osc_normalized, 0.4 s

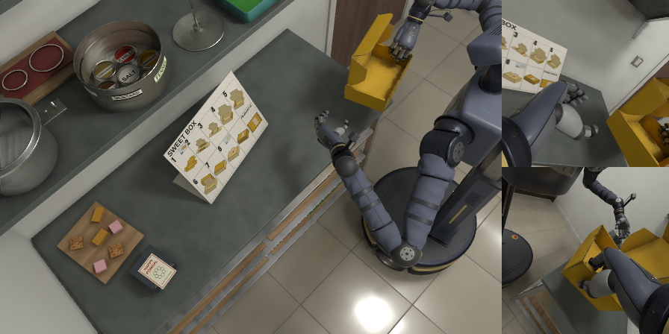R 379 -144 1036, 13 15 -98, -26 96 12, 3, tips 15 37 124, 20 56 125, 6 54 125, -12 53 121, -28 52 109. L 419 253 1080, 20 -90 -38, -98 -18 -8, 57, tips 15 -11 125, 21 -83 125, 4 -83 125, -13 -83 122, -27 -86 109. Base. Camera 51 1029 2392, 34 -31 -89, -79 -61 -9

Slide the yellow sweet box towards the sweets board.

[0.000, 0.000, 0.000, 0.000, 0.000, 0.000, 1.00, 0.000, 0.000, 0.000, 0.000, 0.000, 0.000, 0.001, 0.001, -0.001, 0.000, 0.000, 0.000, 0.000, 0.000, 0.000, 0.000, 0.000, 0.000, 0.000, 0.000, 0.000, -0.19, 0.000, 0.000, 0.000, 0.000, 0.000, 0.000, 0.000, 0.000, 0.000, 0.000, 0.000, 0.000, 0.000, 0.000, 0.000, -0.001, 0.000, 0.134]
